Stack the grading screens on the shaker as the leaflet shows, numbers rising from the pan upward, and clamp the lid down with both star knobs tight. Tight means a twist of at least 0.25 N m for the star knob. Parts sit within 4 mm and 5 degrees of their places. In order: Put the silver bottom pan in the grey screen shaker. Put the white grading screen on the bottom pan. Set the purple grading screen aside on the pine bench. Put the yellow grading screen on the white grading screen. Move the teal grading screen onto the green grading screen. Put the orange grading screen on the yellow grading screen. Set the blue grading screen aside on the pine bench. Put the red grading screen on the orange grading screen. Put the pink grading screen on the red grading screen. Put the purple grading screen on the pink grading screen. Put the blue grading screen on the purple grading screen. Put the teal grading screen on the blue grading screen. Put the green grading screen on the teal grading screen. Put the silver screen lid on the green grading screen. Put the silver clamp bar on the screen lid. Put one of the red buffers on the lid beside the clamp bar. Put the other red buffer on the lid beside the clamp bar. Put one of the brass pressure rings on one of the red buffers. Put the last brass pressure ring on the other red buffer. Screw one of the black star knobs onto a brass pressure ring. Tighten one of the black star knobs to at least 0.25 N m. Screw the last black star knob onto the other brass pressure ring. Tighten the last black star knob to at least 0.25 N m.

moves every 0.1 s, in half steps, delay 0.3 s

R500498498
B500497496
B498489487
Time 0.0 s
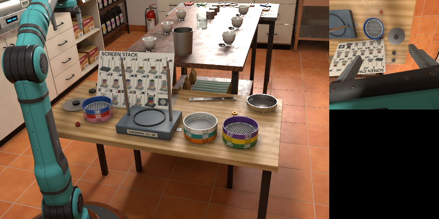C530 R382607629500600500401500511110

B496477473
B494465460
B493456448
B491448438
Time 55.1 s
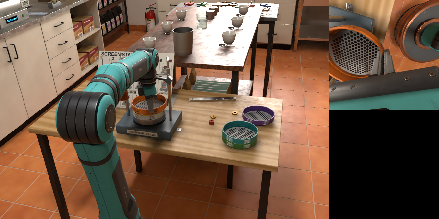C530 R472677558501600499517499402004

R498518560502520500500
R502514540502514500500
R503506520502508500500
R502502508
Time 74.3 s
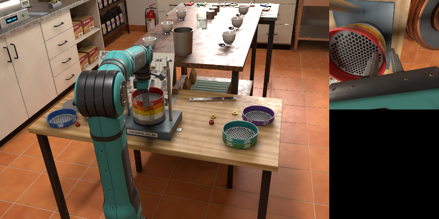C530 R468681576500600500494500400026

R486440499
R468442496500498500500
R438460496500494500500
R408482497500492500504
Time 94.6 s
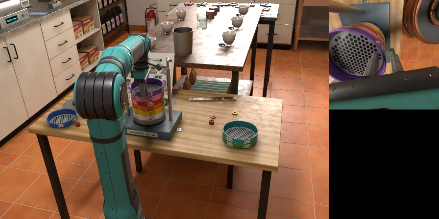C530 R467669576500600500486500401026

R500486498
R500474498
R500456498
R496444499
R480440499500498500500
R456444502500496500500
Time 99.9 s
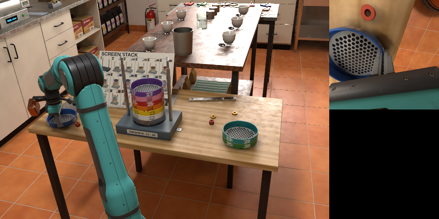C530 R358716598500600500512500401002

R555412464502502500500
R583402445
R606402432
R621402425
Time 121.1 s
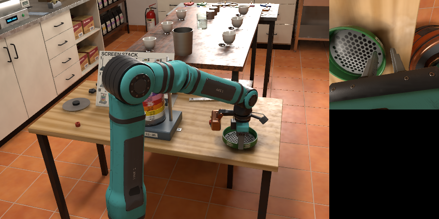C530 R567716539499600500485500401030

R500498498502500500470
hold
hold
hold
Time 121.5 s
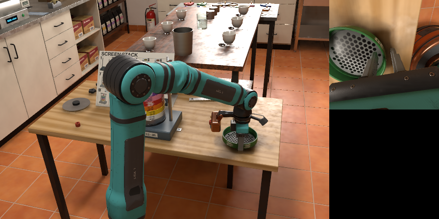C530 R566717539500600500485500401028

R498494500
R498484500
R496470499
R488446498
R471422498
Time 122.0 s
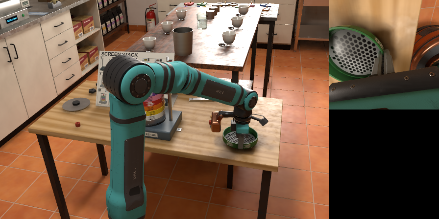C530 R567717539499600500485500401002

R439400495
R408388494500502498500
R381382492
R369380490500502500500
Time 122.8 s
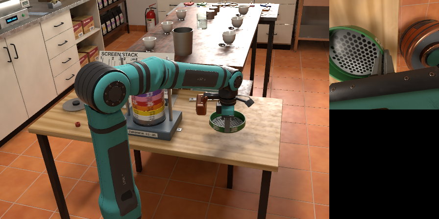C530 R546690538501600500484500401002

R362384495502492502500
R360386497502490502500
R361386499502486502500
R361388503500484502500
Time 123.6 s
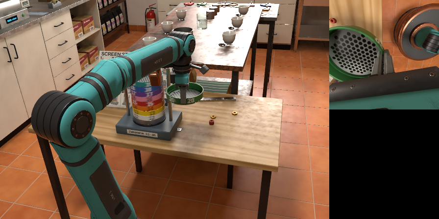C530 R500651537501600500494500400002

R372460602
R387484624502494502500
R411506636502508502500
R437520633502520502500
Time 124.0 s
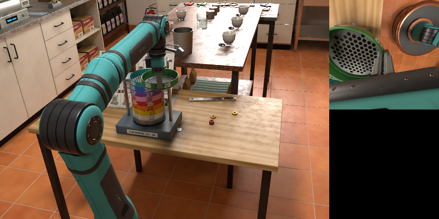C530 R481641544501600500506500400002

R462524614502530502500
R480526591502532502500
R492520564502528500500
R498514542502520500500
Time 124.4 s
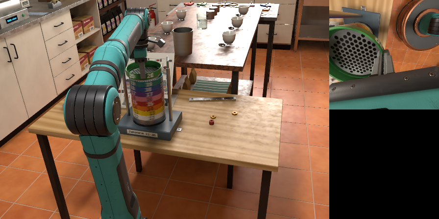C530 R467641565500600499502499400002

R500506522502512500500
hold
hold
hold
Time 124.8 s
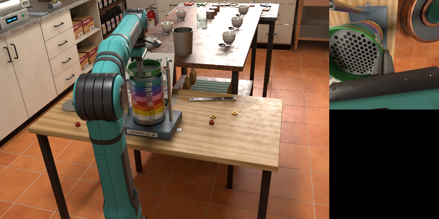C530 R466645576500600500487500401002

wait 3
R502498498
hold
R501496496
R501496496
hold
hold
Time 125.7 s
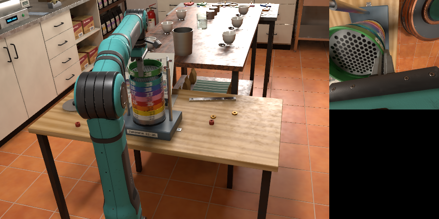C530 R466645576500600500485500401002

hold
R498504498
R496512499
R496518499
R498522498502500500500
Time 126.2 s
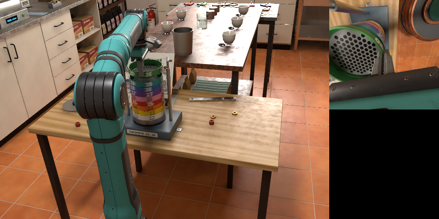C530 R466645576500600500485500401002

R500520498
R500520498
hold
hold
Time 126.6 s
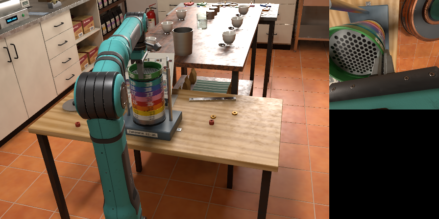C530 R466649576500600500485500401002

hold
hold
R500498498500500500524
hold
hold
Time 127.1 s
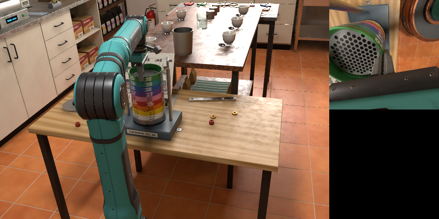C530 R466651576500600500485500401002

hold
hold
hold
R500486498
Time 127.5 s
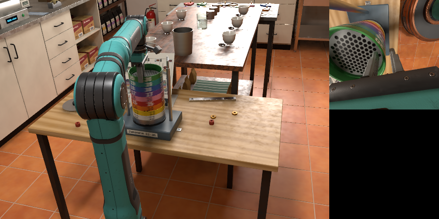C530 R466651576500600500485500401026

R499474496
R499456496
R495444497
R478440501
R452444505500502500500
R413466511500504500500
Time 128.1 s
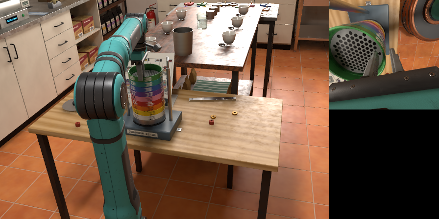C530 R466647576500600500485500401026

R378488520500506500534
R355514533500508500500
R345534546500510500500
R350552561500514502500
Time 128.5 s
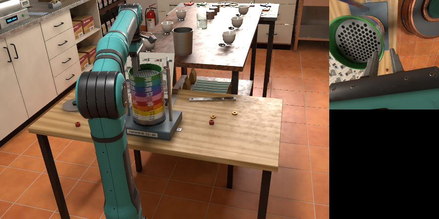C530 R457639578500600500484500401026

R359568573500518502500
R373578586500522502500
R384586593500526502500
R393590601501528502500
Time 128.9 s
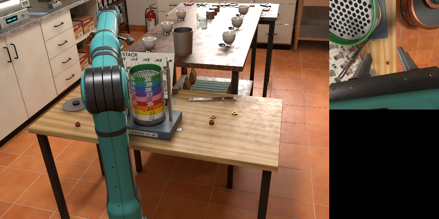C530 R434644586501600500478500402060

R398592605502528501500
R399592605503526501500
R398594607501524502500
R399592608501524502500
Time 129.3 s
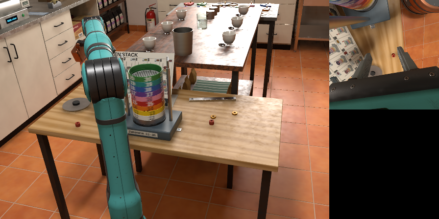C530 R415658601501600500465500406060

R399594608501524502500
R401592608503522501500
R401592609503522501500
R401592610501522502500
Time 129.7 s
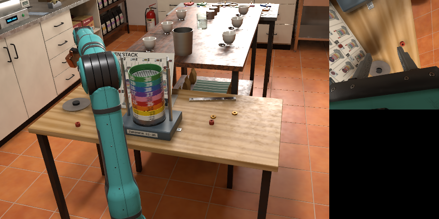C530 R399673618500600499452500412060

R401592609501522502500
R405588605501520502500
R413582597503518500500
R426570584503516500500
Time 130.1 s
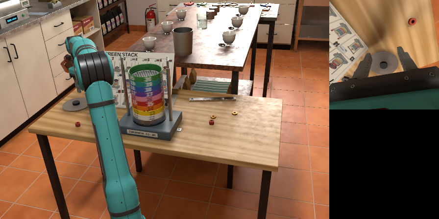C530 R383688636500600500442500419060

R440556568501512502500
R457540548501508502500
R471526531500506500500
R485512516
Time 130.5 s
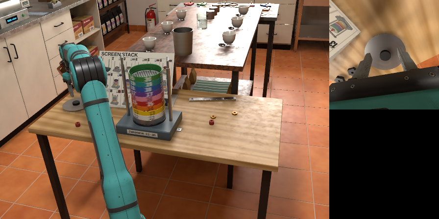C530 R369701651500600500434500425060

R493504507
hold
hold
hold
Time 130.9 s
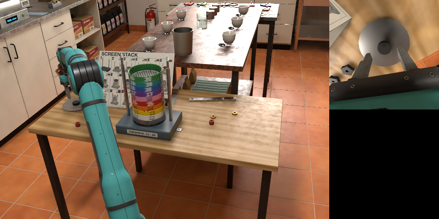C530 R364706657500600500431500427060

R499506499
R499516499
R499530499
R499540499
R500542497
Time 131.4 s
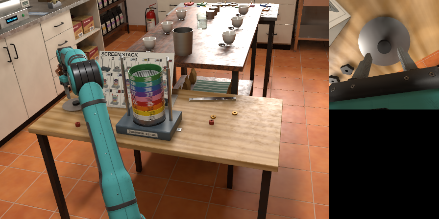C530 R364706657500600500431500427060

R500540497
R501532499
R501522499
R501512499
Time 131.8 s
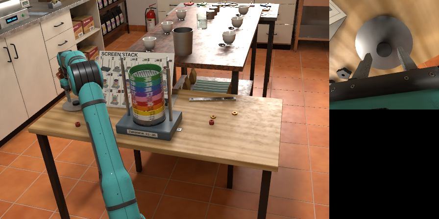C530 R364713657500600500431500427060

R500504497
hold
hold
hold
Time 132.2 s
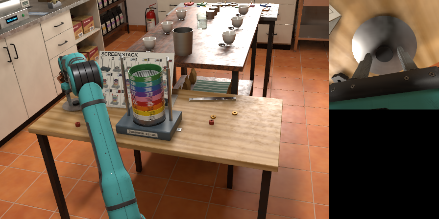C530 R364717657500600500431500427060

R500496497501500501460
R500496497501500501460
R500496497500500500460
R500496497500500500490
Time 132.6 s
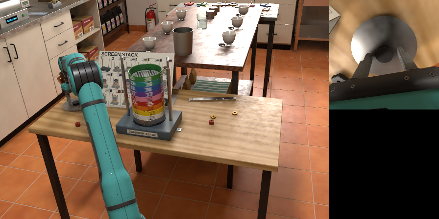C530 R364717657500600500431500427050

R500490497500500500490
R500480497500500500490
R504456496
R509430492
R525400482
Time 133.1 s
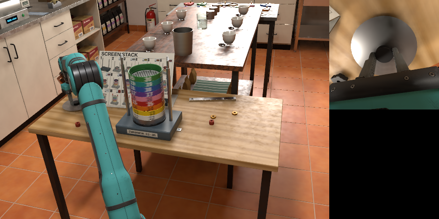C530 R364717657500600500431500427039

R545374469
R566360459
R586356454
R602362456
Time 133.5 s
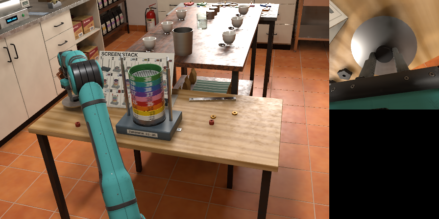C530 R366706656500600500431500427039

R614370458
R625378464
R631382467
R635386471
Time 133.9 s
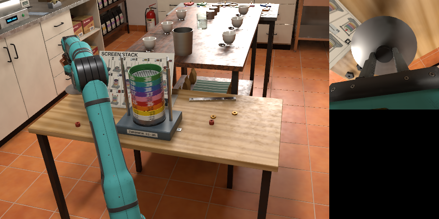C530 R382682648500600500431500427039

R639390472
R642394473501498499500
R645396470
R647400466
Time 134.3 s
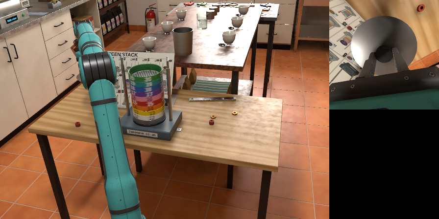C530 R400666644499600500431500427039

R648406462500498500500
R650414455
R652422449499498499500
R654432439
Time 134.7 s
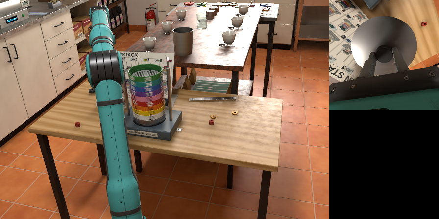C530 R423650640500600501432500427039

R653442427
R643456410500502497500
R628470391501504499500
R603488376
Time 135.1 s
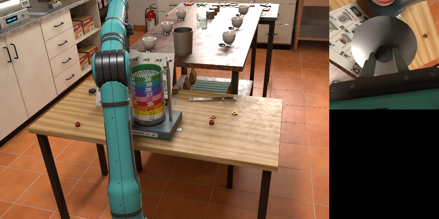C530 R448638632499600500433500426039

R571504365
R538518371
R510524386499500499500
R494524412
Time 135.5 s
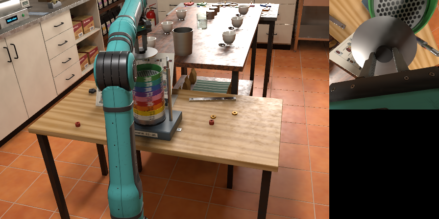C530 R468634615500600501431500427039

R489518439
R491510462
R495504480
hold
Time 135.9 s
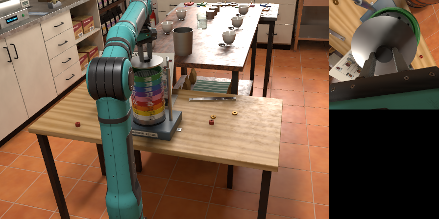C530 R470638598500600500431500427039

hold
hold
R502504496
R502512496
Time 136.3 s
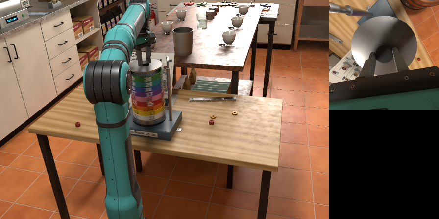C530 R469640595500600500431500427039

R502518496
R502520496
R500518497
R500516497
R500510497
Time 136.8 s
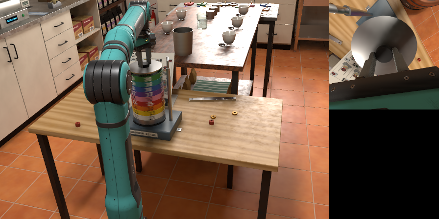C530 R469642594500600500431500427039

hold
hold
hold
R500498497500500500515
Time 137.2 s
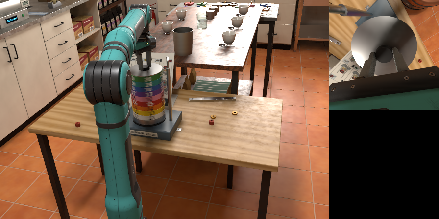C530 R469645594500600500431500427039

hold
hold
hold
hold
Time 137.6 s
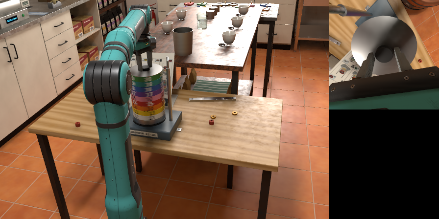C530 R469645594500600500431500427054

hold
R500486497
R500472497
R507454502500498500500
R520446509500496500500
R546452526500490500500
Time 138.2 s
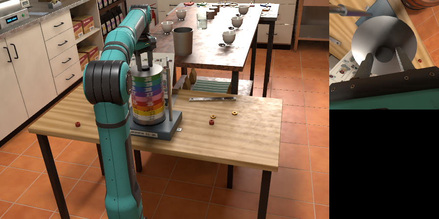C530 R469644594500600500431500427054

R575466542500484500496
R606490561500476500500
R626512573500472500500
R635534579500470500500
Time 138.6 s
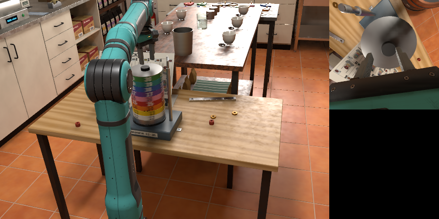C530 R475636598500600500435500424050

R635554579502468499500
R628574575502470499500
R621592571502472499500
R613606567501474497500
